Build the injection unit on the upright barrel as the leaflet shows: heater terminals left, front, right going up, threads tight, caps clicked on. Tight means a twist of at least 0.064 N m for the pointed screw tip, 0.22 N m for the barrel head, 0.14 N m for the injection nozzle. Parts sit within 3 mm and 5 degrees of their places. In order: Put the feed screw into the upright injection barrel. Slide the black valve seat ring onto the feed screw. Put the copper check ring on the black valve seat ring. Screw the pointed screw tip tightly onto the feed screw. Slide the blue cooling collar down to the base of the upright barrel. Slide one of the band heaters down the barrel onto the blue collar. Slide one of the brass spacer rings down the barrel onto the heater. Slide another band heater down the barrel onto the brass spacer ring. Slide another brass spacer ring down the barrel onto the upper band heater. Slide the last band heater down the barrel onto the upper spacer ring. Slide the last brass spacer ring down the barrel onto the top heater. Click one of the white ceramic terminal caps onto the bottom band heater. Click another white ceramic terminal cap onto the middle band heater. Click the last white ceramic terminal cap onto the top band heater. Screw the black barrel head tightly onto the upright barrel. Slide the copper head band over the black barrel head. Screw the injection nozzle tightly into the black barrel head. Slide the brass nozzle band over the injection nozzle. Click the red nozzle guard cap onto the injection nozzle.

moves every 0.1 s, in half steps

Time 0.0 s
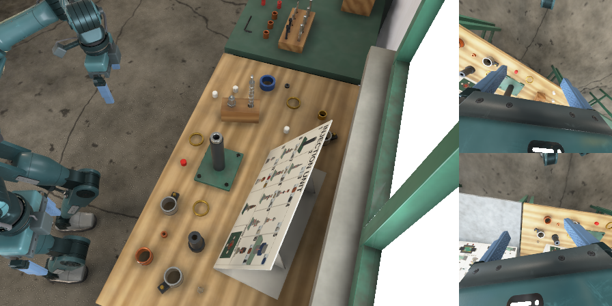C560 R406679306501600499498501600110e339629270 L419684415499600501499499600110e383662472

hold
R500496500 L500496500
R500484500e500484500 L500484500e500484500
R500466500e500466500 L500468500e500466500
R500454500e500456500 L500454500e500454500
R500446500e500454502 L500446500e501452496
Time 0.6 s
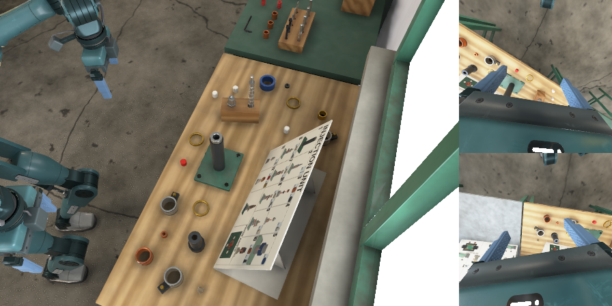C560 R406672306502600499499501600110e339623270 L419678415499600501499499600110e383656472

R500452500e500456502 L500450500e500454498
R500456500e500456502 L500456500e500458500
R500458500e500458500 L500458500e500458500
R500458500e500458500 L500458500e500458500
R500462500e500460500 L500460500e500460500
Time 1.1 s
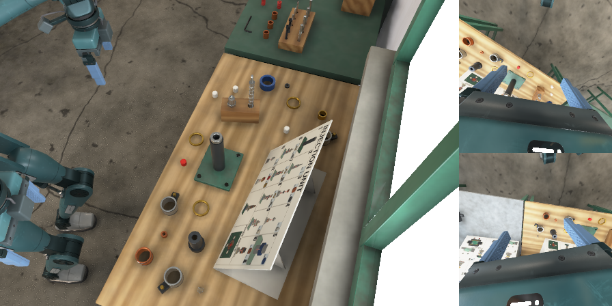C560 R406660306501600499498501600110e339611270 L419665415499600501499499600110e383644471

R500462500e500460500 L500462500e500460500
R500468500e500462498 L500470500e500466502
R500482500e501472496 L500484500e499476504
hold
hold
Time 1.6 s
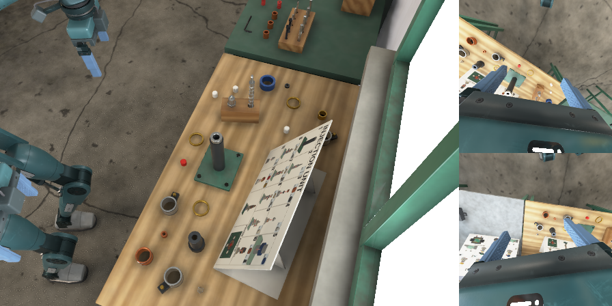C560 R405653306501600499498501600110e339603270 L419659415499600501499499600110e383637472

hold
hold
hold
L500498500 B503502498
B510506492
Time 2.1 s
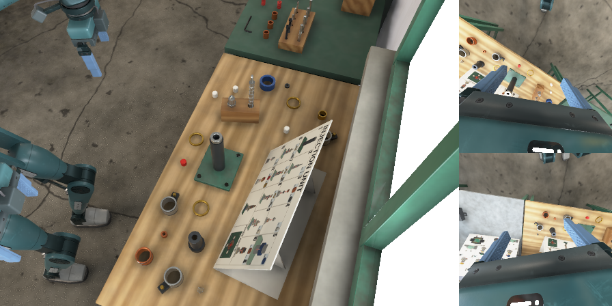C560 R406653306502600499499501600110e339603270 L419659415500600501499499600110e383637472

B519512485
B529518478
B537523472
B544527466
B550530462
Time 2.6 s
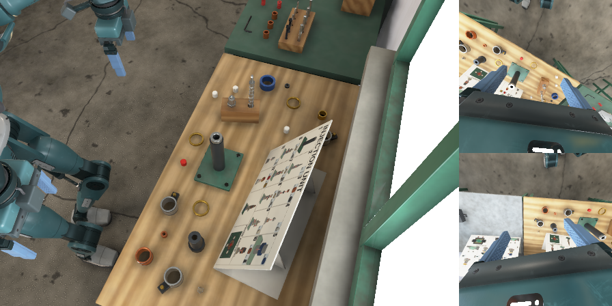C560 R413653307502600499506501600110e345603277 L434659415500600501506499600110e407637474

B554532458
B557533456
B558534456
B557534457
B556533457
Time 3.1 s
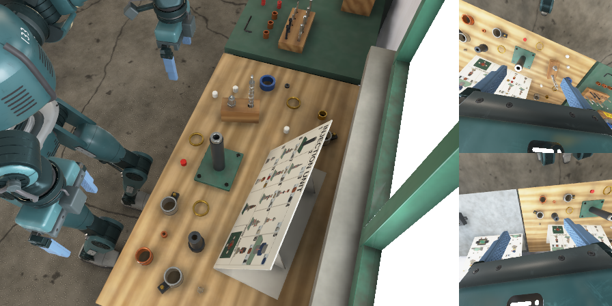C560 R432653307501600499523501597110e358603289 L471659410500600501523499597110e450637474

B552531460
B547528464
B540524469
B532519474
B524515481
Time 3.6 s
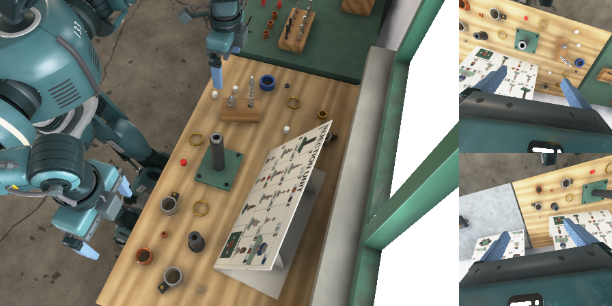C560 R445653306501600499535501594110e370603297 L498659402500600501536499593110e485637468

B515509488
B506504495
hold
hold
hold
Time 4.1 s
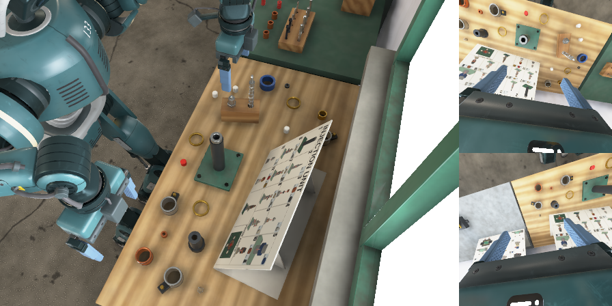C560 R447653305501600499537501593110e372603298 L501659400500600501538499593110e490637467

hold
hold
L500500498
L505502495496500497500
L512504490493502495500
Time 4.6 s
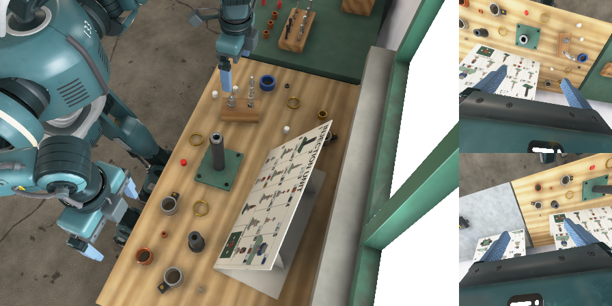C560 R447653305501600499537501593110e372603298 L502659400501600500538500593110e490637467

L520504487489504492500
L527504482485504490500
L534506477482506485500e500504512
L540504471479506481500e500504516
L547500470477508479500e500506516
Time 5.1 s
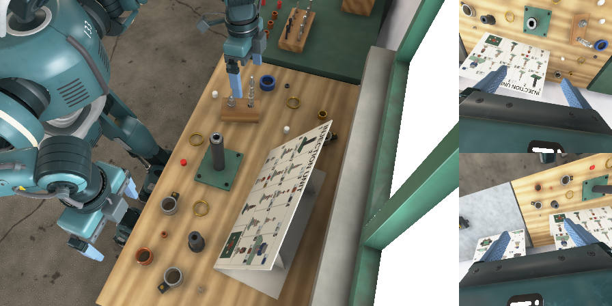C560 R447653305501600499537501593110e372603298 L508661395509599488542507591110e491639469

L555498467475510474500e499508520
L563492467472514468500
L568484465473516464500
L572476466472518458500
L573468468473518452500e498514526
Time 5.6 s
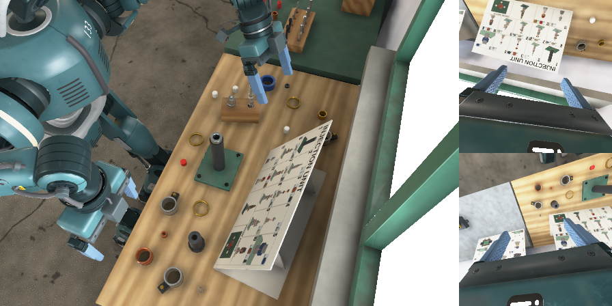C560 R447653305501600499537501593110e372603298 L526658386535585460557514581110e491642474

L573456472473520446500e495510532
L570446478476522440500e495512532
L563438481479524434500e495518534
L553432485484526429500
L542424490487528423500
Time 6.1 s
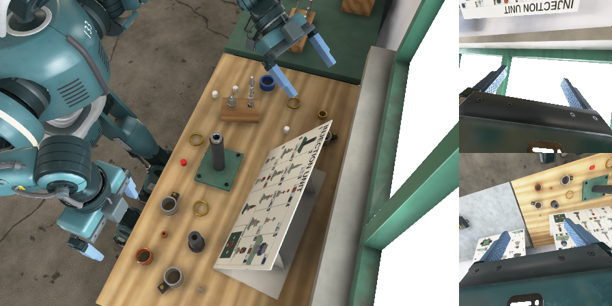C560 R447653305501600499537501593110e372603298 L542645380559552438574496567110e490646482

L525420493489528420500
L508420497492526416500e491516535
L490424499496526415500
L471430502501528411500
L458438512505526408500
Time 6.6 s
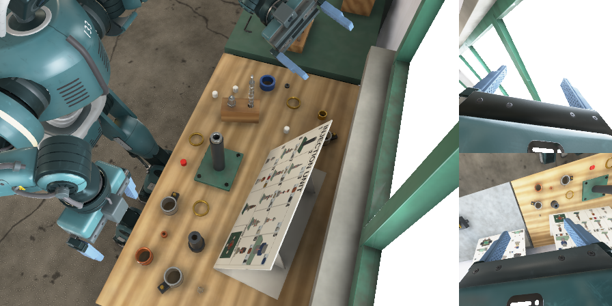C560 R447653305501600499537501593110e372603298 L544623379558495419562438548110e487650490

L453444530508520400500
L453454546513514395500
L452474556521510394500
L447498557527508395500e472508555
Re500502500 L446526553533508400500e471512548
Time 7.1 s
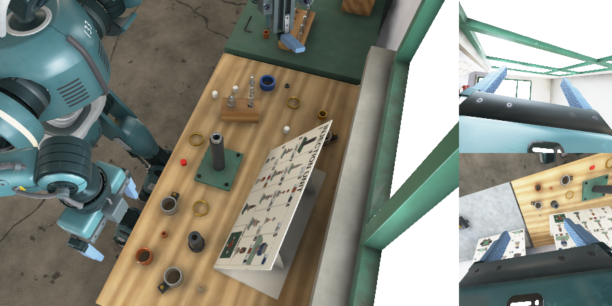C560 R447653305501600499537501593110e372604298 L530614390526468409487405530110e481653503

Re500498500 L449554549540510407500e469510546
L452574550545512413500e467504544
Re500504500 L460590553550512420500e468504542
Re500502498 L469604558553514425500e468504540
L477610565554516433500e467500536
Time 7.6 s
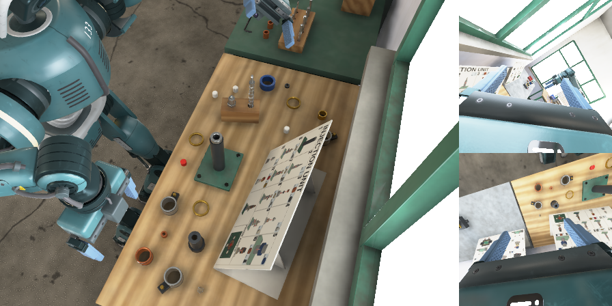C560 R447653305501600499537501593110e372604298 L519635404500500400422437500110e473655515

L486612573555516443500e467500532
L493610580555514451500e470500528
L498604587554514459500e470500526
L499596591553514465500e472498524
L501584589548512473500e473498520
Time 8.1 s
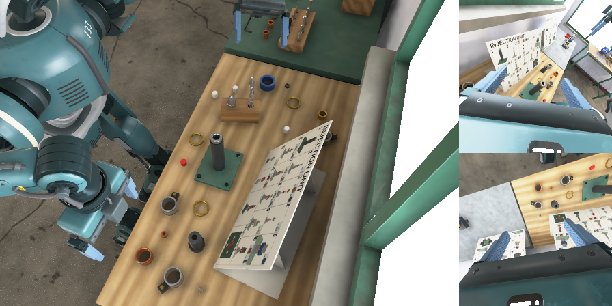C560 R447653305501600499537501593110e372604298 L517663426497548412402480492110e464655523

L502574587546512478500
L501562581541510484500
L502550573536508487500
L501540565532506490500
L500530555525504493500
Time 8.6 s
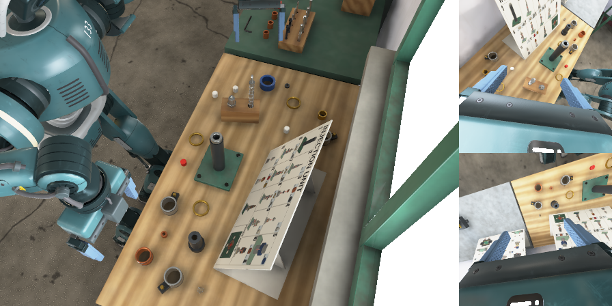C560 R447653305501600499537501593110e372604298 L517679447500576435400497497110e459654527

L498522540519504495500
L498514528512502498500
L500506512506502499500
hold
L500500500500500500500
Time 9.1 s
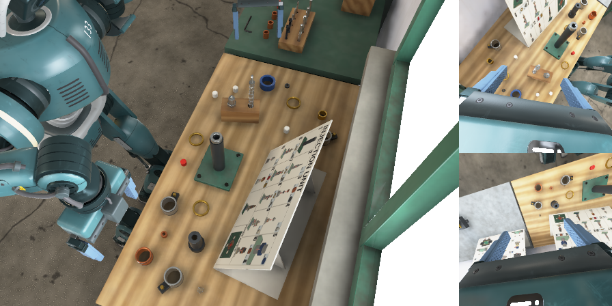C560 R447653305501600499537501593110e372604298 L517682453501582442400500499110e458654528

hold
hold
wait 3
R502500498500500498500
R505502497501498494500e494498501
R507502495499498492500e490498503
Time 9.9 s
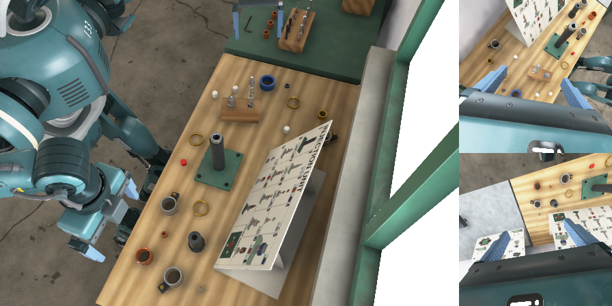C560 R448654305504600499537499593110e371604298 L517682453501582442400500498110e457654528

R509504493499496490500
R511504492500496486500e486502498
R516504490500496484500e482500499
R516504490499494482500e480502501
R518504488499494478500e476506499
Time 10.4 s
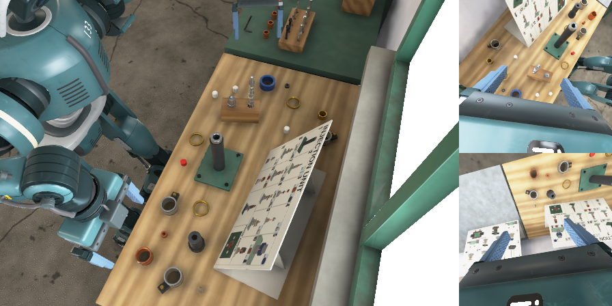C560 R451655302518598499532495595110e367604297 L517682454501582442400500498110e457654528

R522502487500492474500e472506498
R524500485498490471500e472508498
R524498485496490471500e470510498
R526496486497490467500e468512497
R528492486495488465500e466512495
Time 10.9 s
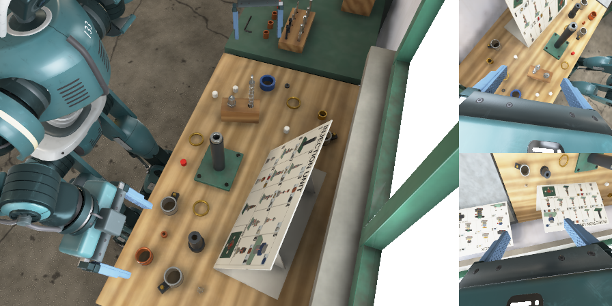C560 R458654298544590500521490597110e359606297 L517682454501582442400500498110e457654528

R528490486493488463500e464516495
R528486488493488461500e464518497
R530482490492486456500e464522497
R527476494490486454500e464524495
R527470498490486454500e464526495
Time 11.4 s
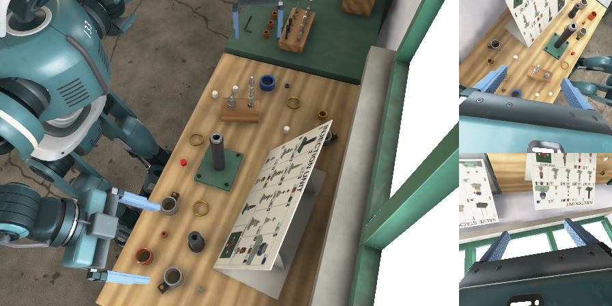C560 R465649296574567501506492600110e350611296 L517682453501582442400500498110e457654528

R524464501489486452500e466528495
R521460505487486448500e466532495
R515454508486486445500e467534493
R511444506482488443500e471542490
R507434497472490439500e476550486
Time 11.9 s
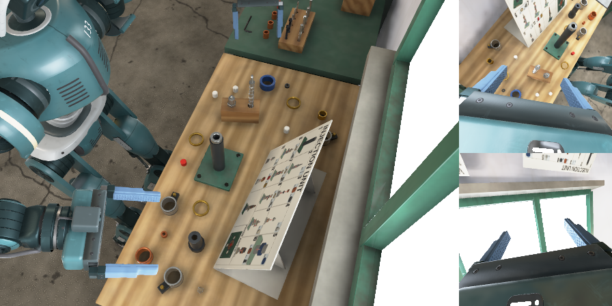C560 R469637297597524505493508599110e342620294 L517682453501582442400500498110e457654528

R503436492466492443500e482556483
R499442494465494451500
R498448502466492457500
R496454512465490461500e503560478
R493460521463488460500e509556481
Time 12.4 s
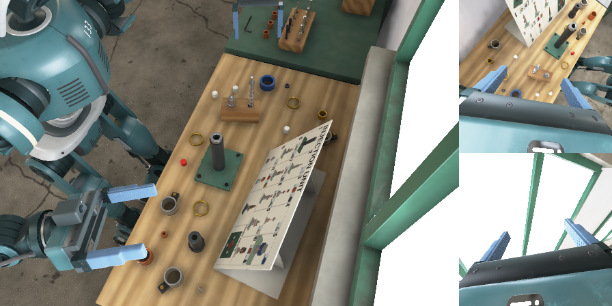C560 R468624297599487511495539592110e340634289 L517682454501582442400500498110e457654528

R491466533463484462500e510550483
R490470545461482464500e519552482
R488478557459480464500e523548483
R486490567458478466500e524542485
R485500575458474468500e529542484
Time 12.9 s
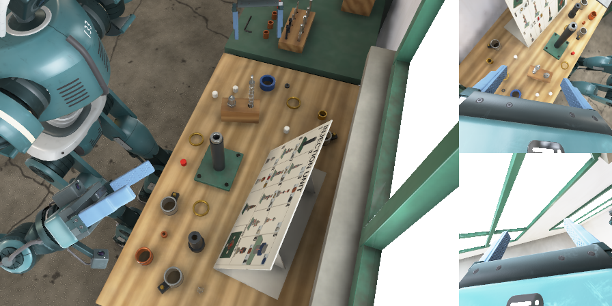C560 R465618310586464536500570571110e344647285 L517682453501582442400500498110e457654528

R484510581456474469500
R482520586454472471500
R481532588453470475500e538536487
R482542586451470477500
R482554584449470479500e540524490
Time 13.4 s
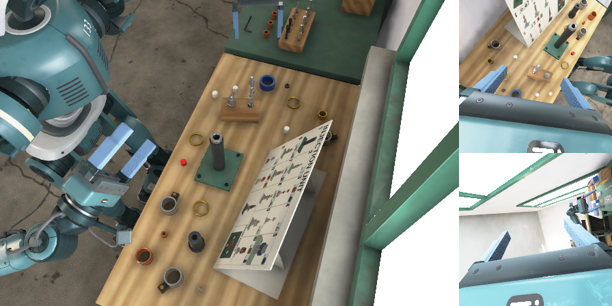C560 R460626334560470574508594532110e354657282 L517682453501582442400500498110e457653528

R482564580448472482500e542518492
R483568574448472484500e542514492
R486576567447474486500e545514494
R492582557445474486500
R496584544445476488500
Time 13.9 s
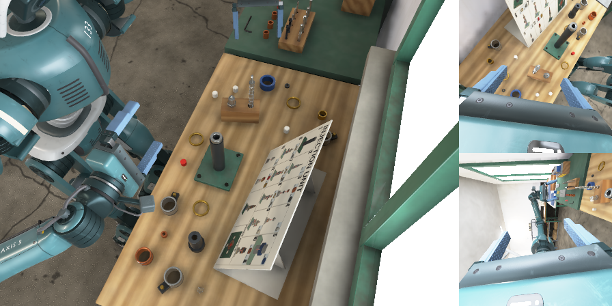C560 R457645352537505593519597488110e366661280 L517682453501582442400500498110e457654528

R499586534445478490500
R502586527445482490500
R506582517445484490500
R509578507447486492500
R514572498449490493500
